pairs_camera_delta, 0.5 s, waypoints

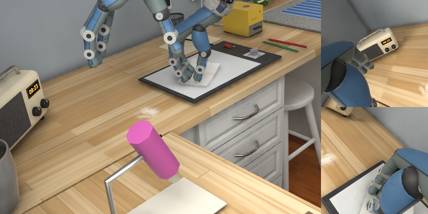R 96 -103 1361, 12 91 40, -90 -7 43, 13, tips 26 56 198, 37 95 200, 7 94 199, -22 95 194. L -55 -133 1011, 12 87 47, 99 -6 -13, 154, tips 27 17 196, 37 -167 198, 7 -168 200, -22 -169 194. Camera 1368, -11 -87 -47

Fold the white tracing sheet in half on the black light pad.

R: position x=+1 y=+4 z=+2 grip=+1 thumb thumb_x=+0 thumb_y=+0 thumb_z=+0 index index_x=+0 index_y=+0 index_z=+0 middle middle_x=+0 middle_y=+0 middle_z=+0 ring ring_x=+0 ring_y=+1 ring_z=+0 | L: position x=+0 y=+0 z=+0 rotation rx=+0.0 ry=-0.1 rz=+0.1 index index_x=+0 index_y=+0 index_z=+0 middle middle_x=+0 middle_y=+0 middle_z=+0
